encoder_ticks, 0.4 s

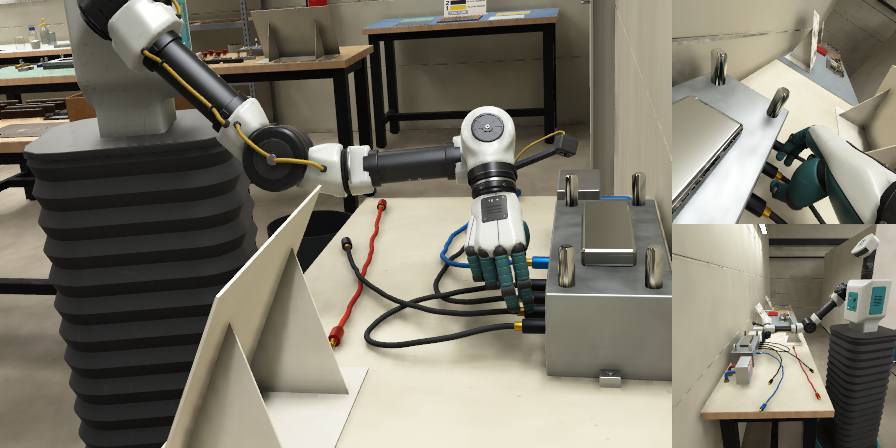R joints 37 13 55 -28 -89 101, 540 -467 70, 16 -5 -99, -27 -96 0, 27, tips 15 26 124, 24 68 125, 6 68 125, -10 40 66, -22 40 59. Torso joints 447. Base. Camera 322 -1542 521, -1 96 -29, 100 -1 -9
2468,2198,2675,1735,1034,3195,27,15,26,124,24,68,125,6,68,125,-10,40,66,-22,40,59,447,0,0,2048

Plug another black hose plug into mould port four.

2332,2214,3005,1769,918,3033,27,15,25,124,24,67,125,6,68,125,-10,40,66,-21,39,59,447,0,0,2048
